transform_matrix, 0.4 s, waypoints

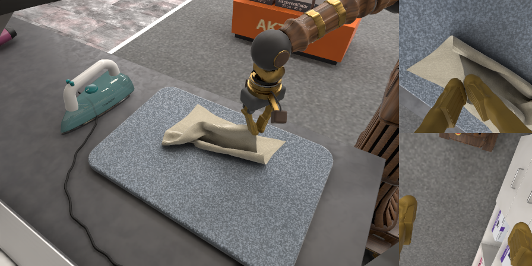R 363 24 1151, 0 0 -100, 0 100 0, 100. L 416 602 1051, 0 0 -100, 50 86 0, 1. Camera 281 1039 1532, 38 -55 -75, -84 -54 -3
right matrix: -1.000 0.000 0.001 0.363 0.000 1.000 -0.004 0.024 -0.001 -0.004 -1.000 1.151; gripper: 0.100
left matrix: -0.865 0.502 -0.002 0.416 0.502 0.865 -0.002 0.602 0.001 -0.003 -1.000 1.051; gripper: 0.001

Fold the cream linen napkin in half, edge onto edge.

right matrix: -1.000 0.000 0.002 0.364 0.000 1.000 -0.004 0.024 -0.002 -0.004 -1.000 1.151
left matrix: -0.865 0.502 -0.004 0.399 0.502 0.865 0.001 0.670 0.004 -0.002 -1.000 1.072; gripper: 0.000
